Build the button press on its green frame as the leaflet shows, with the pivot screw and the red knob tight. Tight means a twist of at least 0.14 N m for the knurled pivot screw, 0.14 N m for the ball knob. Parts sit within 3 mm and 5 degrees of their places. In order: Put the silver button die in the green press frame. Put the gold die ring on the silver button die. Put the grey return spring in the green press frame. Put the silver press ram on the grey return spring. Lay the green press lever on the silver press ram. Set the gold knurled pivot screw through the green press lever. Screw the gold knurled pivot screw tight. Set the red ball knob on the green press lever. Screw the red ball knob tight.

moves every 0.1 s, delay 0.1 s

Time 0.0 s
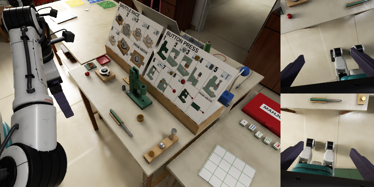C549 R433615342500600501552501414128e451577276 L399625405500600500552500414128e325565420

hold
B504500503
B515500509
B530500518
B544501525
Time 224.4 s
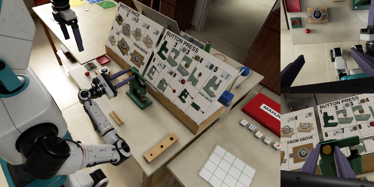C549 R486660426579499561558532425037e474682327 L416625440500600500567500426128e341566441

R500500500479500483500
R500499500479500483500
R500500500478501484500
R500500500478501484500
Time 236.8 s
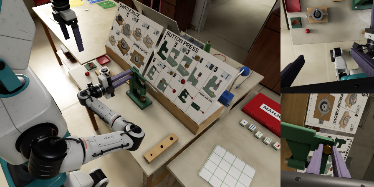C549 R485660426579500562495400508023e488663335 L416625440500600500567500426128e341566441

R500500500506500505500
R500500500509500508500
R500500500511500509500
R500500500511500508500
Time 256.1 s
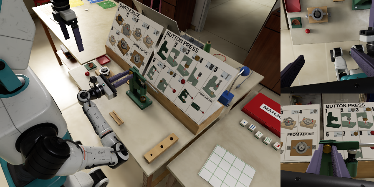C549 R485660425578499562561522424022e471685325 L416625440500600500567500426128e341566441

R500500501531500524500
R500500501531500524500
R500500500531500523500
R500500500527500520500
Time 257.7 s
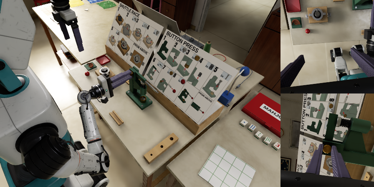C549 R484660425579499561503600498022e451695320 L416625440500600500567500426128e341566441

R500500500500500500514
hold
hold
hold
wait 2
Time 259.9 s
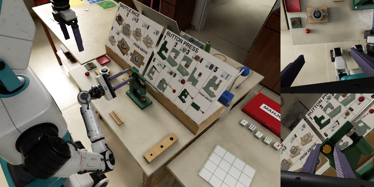C549 R484661425578498562540577451036e457693320 L416625440500600500567500426128e341566441

R500500501476500481500
R500500500476501481500
R500500500476501482500
R500500500476500482500
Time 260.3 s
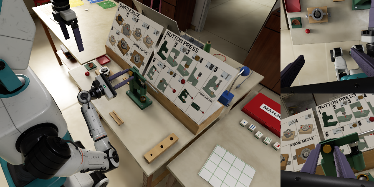C549 R484661425578499562557541429036e461691322 L416625440500600500567500426128e341566441

R500500500476500482500
R500500500476500482500
R500500500476500481500
R500500500476500481500
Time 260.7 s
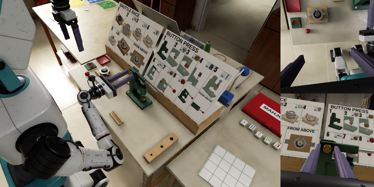C549 R484660425578499563563495422036e466688323 L416625440500600500567500426128e341566441

R500500500476500482500
R500499500477500482500
R500500500476500482500
R500500500476501481500
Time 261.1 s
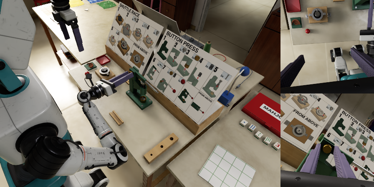C549 R485660425578499563555451432036e470685324 L416625440500600500567500426128e341566441

R500500500476500481500
R500500500476500482500
R500500501476500482500
R500501500476500482500
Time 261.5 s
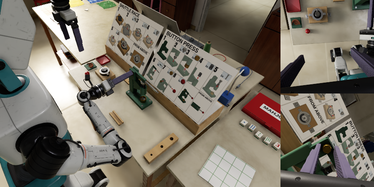C549 R484660425578500563535417456036e475682326 L416625440500600500567500426128e341566441

R500500500476500481500
R501500500477500481500
R500500500477500482500
R500500500481501486500
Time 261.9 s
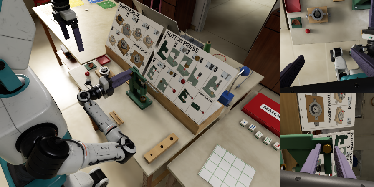C549 R485660425578500563508401490036e479677327 L416625440500600500567500426128e341566441

R500499500490501493500
R500500500497500498500
hold
hold
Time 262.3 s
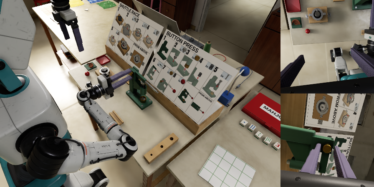C549 R485660425578501562498400504036e481675329 L416625440500600500567500426128e341566441

hold
hold
R500501500
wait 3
R499500501500500500496
hold
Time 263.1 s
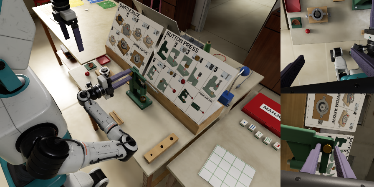C549 R485660425578501562498400503036e481675329 L416625440500600500567500426128e341566441

hold
hold
R501500499500500500496
hold
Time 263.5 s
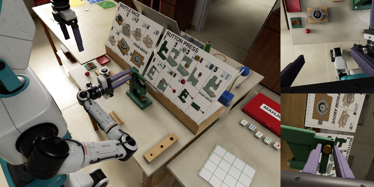C549 R484660425578501562498400503032e481675329 L416625440500600500567500426128e341566441

R500500500500500500496
hold
R500500500500500500496
hold
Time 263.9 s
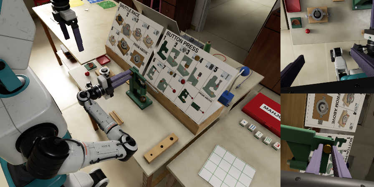C549 R484660425578501562498400503024e481675329 L416625440500600500567500426128e341566441

R500500500500500500496
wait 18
R500500500506500505500
R500500500518500514500
R500500500528500521500
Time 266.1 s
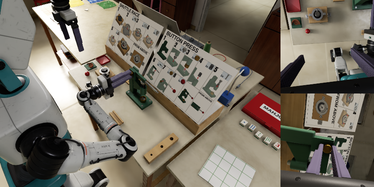C549 R484660425578501562501400500022e480676329 L416625440500600500567500426128e341566441

R500500500531500524500
R501500500531499524500
R500499501531499524500
R500499501531500524500
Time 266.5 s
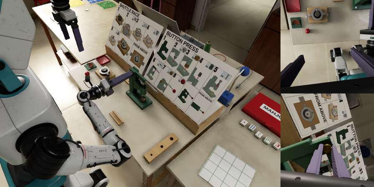C549 R485660425578500562534416458022e473683325 L416625440500600500567500426128e341566441

R500500500531500524500
R501500500531500524500
R501501500531500524500
R500500500531500524500
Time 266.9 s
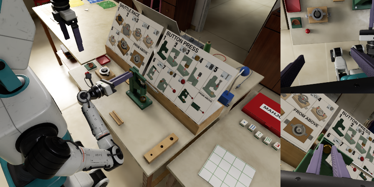C549 R484660425578499562557461428022e465689323 L416625440500600500567500426128e341566441

R500500500531499524500
R500499500531499524500
R500500500531500524500
R500500500531500524500
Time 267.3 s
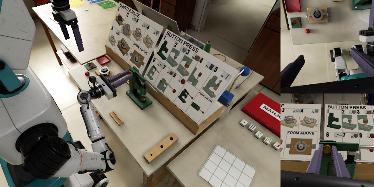C549 R484660425578499562561520424022e456693321 L416625440500600500567500426128e341566441

R501500501531500523500
R501500500531500523506
R500500500500500500500
hold
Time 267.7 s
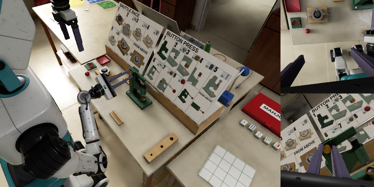C549 R484660425579498561544571446022e447696319 L416625440500600500567500426128e341566441

hold
hold
hold
R500500500500500500515
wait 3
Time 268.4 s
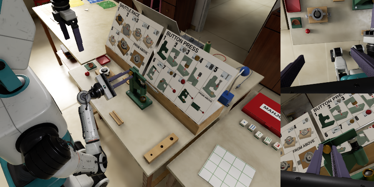C549 R484660425579499562550560438022e448695319 L416625440500600500567500426128e341566441

hold
hold
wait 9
Re517495503
Re532490505
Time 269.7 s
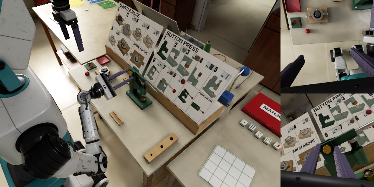C549 R484660425579499562550560438037e448695319 L416625440500600500567500426128e341566441

Re535487507
Re532485508
Re531483508
Re525485507
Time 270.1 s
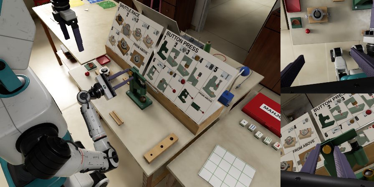C549 R484660425579498562550560438037e462690322 L416625440500600500567500426128e341566441

hold
hold
hold
R500500500499500499500
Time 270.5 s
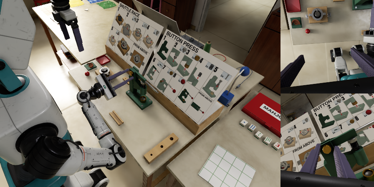C549 R484660425579498562550560438037e469686324 L416625440500600500567500426128e341566441

R500500500492500494500
R500500500483500487500
R500500500479500484500
R500500501478500483500
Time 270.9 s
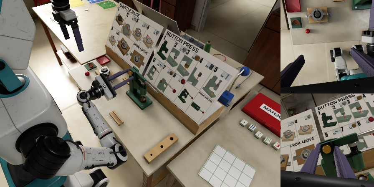C549 R484660424579498562557542429037e470685324 L416625440500600500567500426128e341566441

R500500501478500483500
R500501500478500483500
R500501500478500483500
R500500500479500483500
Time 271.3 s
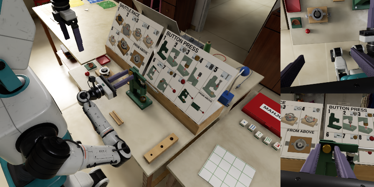C549 R484660425578499562563500422037e474682325 L416625440500600500567500426128e341566441

R500500500479501484500
R500500500478501484500
R500500500478500483500
R500500500478500483500
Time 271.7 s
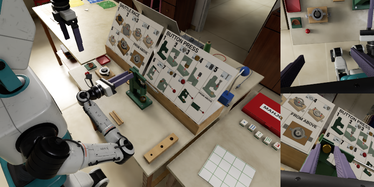C549 R484660424578499562557460428037e477679327 L416625440500600500567500426128e341566441

R500499500479500484500
R500500500479500484500
R500500500478500483500
R500500500478500483500
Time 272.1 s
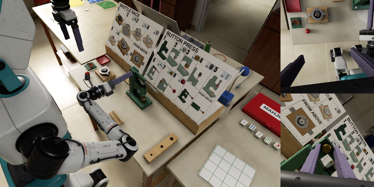C549 R484660424578499563542426447037e481675329 L416625440500600500567500426128e341566441

R500500500479500484500
R500500500479501484500
R500500500478500483500
R500500501478500483500
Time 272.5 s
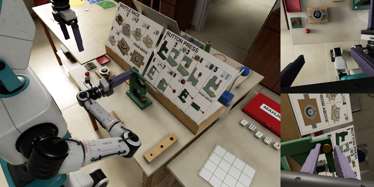C549 R484659424578500563519405476037e484671331 L416625440500600500567500426128e341566441

R500500500479500483500
R500500500479500484500
R500500500478501484500
R500500500478500483500
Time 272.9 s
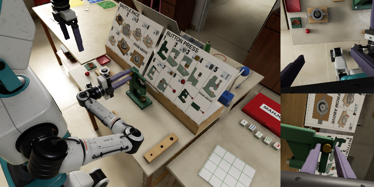C549 R484659424578500562494401508037e487666333 L416625440500600500567500426128e341566441

R500500500478500483500
R501501500479500483500
R500500500479500484500
R500500500478501484500
